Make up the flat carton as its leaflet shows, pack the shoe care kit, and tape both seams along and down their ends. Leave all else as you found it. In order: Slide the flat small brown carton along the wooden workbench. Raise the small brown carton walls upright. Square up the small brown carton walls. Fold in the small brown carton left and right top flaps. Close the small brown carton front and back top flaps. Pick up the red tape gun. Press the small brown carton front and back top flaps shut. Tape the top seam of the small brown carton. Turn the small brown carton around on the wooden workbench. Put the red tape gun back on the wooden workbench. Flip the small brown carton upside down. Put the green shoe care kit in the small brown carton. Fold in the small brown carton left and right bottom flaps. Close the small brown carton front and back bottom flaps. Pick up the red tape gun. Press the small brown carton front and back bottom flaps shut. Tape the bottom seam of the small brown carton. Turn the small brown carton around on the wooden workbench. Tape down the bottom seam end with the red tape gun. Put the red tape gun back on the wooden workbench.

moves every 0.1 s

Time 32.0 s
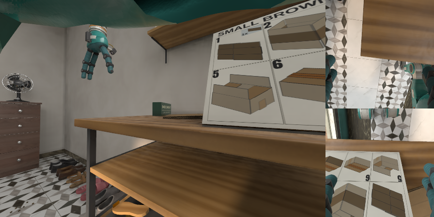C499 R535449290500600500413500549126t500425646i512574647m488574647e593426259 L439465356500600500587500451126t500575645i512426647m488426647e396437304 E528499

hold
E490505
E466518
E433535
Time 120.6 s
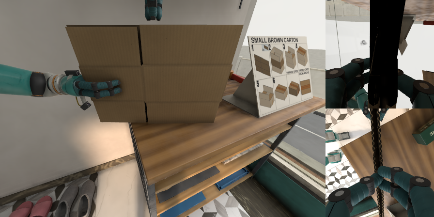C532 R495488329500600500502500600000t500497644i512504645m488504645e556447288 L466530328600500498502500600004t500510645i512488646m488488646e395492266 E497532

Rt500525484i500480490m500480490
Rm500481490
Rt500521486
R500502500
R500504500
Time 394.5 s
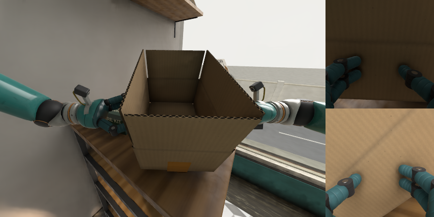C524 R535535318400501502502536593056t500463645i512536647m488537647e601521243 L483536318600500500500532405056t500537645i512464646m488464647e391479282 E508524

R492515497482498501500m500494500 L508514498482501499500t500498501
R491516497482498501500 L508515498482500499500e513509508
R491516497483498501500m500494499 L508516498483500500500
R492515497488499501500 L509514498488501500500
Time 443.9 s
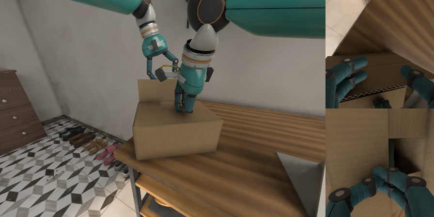C524 R515536327494590543489457590000t500499642i512499644m488500644e586488271 L503518362533594508594466511047t500539646i512475646m488474647e440466297 E508524

Lt500488500i500503500m500504500
Lt500488500
L500500498t500498500i500503500m500503500
L501500493t500491497i500509498m500509498
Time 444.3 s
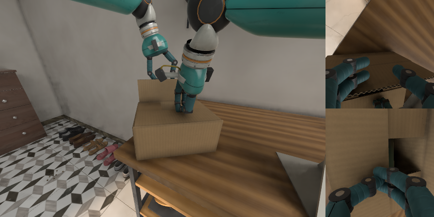C524 R515536327494590543489457590000t500499642i512499644m488500644e586488271 L503518361533594508594467511034t500529646i512478646m488478646e439466297 E508524

L501501490t500497499i500501500m500501500
L502501490499500500500t500490498i500504499m500505499
L502500490t500500501i500496501m500496501
L502501489m500495501
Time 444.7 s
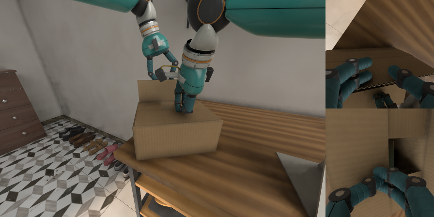C524 R515536327494590542489457590000t500499642i512499644m488500644e586488271 L504518357533594507594467511024t500521644i512481646m488481646e435465297 E508524

L502502487499500501500
L501503486m500495501e493495499
R500506499 L502504485498500501500m500495501
Ri500485492 L503506484498500501500
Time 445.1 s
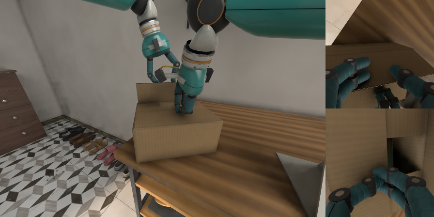C524 R515536327494590542488457590000t500499642i512498643m488500644e586488271 L504519351531595507594468511030t500524645i512478646m488477646e432464296 E508524

L503509484498500501500m500496500
L502510485498500501500m500496501
L502511486497500501500
L502513488
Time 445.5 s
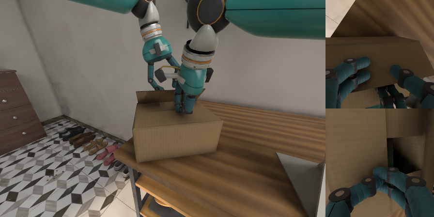C524 R515536327494590542488457590000t500499642i512499643m488500644e586488271 L505523346530595505595470512029t500524645i512478646m488478646e429465296 E508524

L502514490498500501500
L502515491497500501500
L501516493496500501500m500495502
L501516494495500501500m500494502
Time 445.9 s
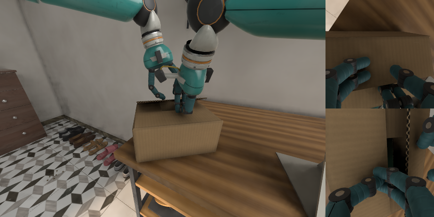C524 R515536327494590542488457590000t500499642i512499643m488500644e586488271 L505528343529596501595471513029t500524645i512478646m488479646e429467296 E508524

L501515495496500501500
L501515497497500501500
L501513498497500501500m500493502
L500511499
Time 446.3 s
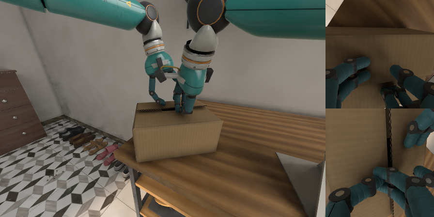C524 R515536327494590542488457590000t500499642i512499643m488500644e586488271 L506533341528596497595473514029t500524645i512478646m488478646e431470297 E508524

L500509499
Lm500493502
Lm500493502
Li500498501m500493502
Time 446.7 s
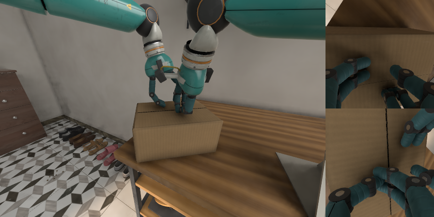C524 R515536327494590542488457590000t500499642i512499643m488500644e586488271 L506534341527596497595473514029t500524645i512478646m488477647e431471297 E508524

Lm500493502
Li500498502
R501505500t500519488i500486492m500486492 L500503501t500505500i500492501m500488501
R501498498t500507495i500497498m500497497 L500497502t500513500i500482501m500478500
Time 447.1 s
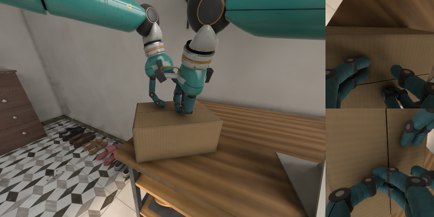C524 R515536327494590542488457590000t500499642i512499644m488500644e586488271 L506534341528596497595473514034t500527645i512477646m488474647e431470297 E508524

R501491496t500483502i500520503m500517502 L500490503t500518500i500472500m500470498
R501485496t500466504i500534503m500531503 L499485505i500473499m500471498
R501483495m500528503 L498483505i500489499m500478497
R501482492t500471502i500521501m500522501 L498480506i500502500m500487498
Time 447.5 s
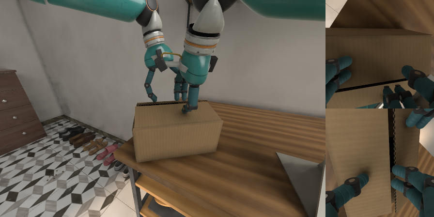C524 R516529325494591542488458590041t500471645i512530647m488528647e587485271 L505526343527596497595473514077t500542645i512451646m488446645e432467297 E508524

R501480490t500480500 L499477507i500507500m500494499
R501478489t500489499i500504499 L500475507m500500501
R503478488t500501500 L501476506500499499500i500503500m500505501
R513477488499498498500t500505501 L502484501499493499500m500512502
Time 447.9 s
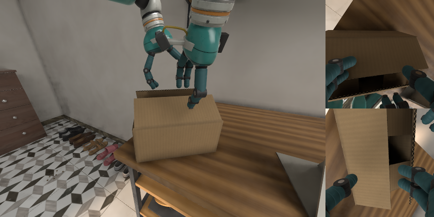C524 R517519320494591542488458590060t500459645i512535646m488536647e589481271 L505516345528596497595472516074t500543645i512457646m488446645e434463296 E508524

R523476488497496495500t500506500 L503494496497486500500m500513501
R528476489497495495500t500503500 L504498493497482501500m500510501
R530476489496494495500 L504498493497481500500
R530475490496494495500 L504496493497482500500
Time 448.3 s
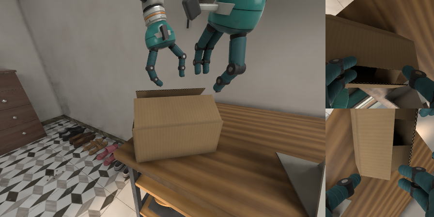C524 R529508314498593538478463590056t500463645i512536646m488536647e597474267 L507514343528596501587474541069t500543645i512458646m488457646e432460296 E508524

R529475490497494495500 L503496493497482500500
R529477489497495495500 L503497493497482500500
R529476489497495495500e518479487 L503497493497482500500
R528475489497494494500e518471484 L503497493497482500500
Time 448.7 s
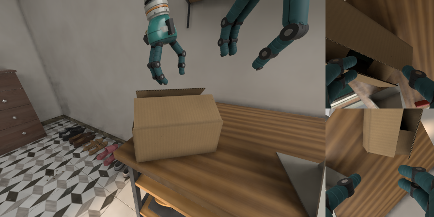C524 R542497309502594534467468589056t500463645i512536646m488536647e605465262 L508512340527596504573476564068t500543645i512458646m488458647e430457296 E508524

R529476489497494494500e517472482 L503496493497482500500
R531480486496495494500 L504494493497482500500
R534487483495494494500e521483477 L503497493497482500500
R535489482496493494500e522480472 L504498493497482500500e500491499
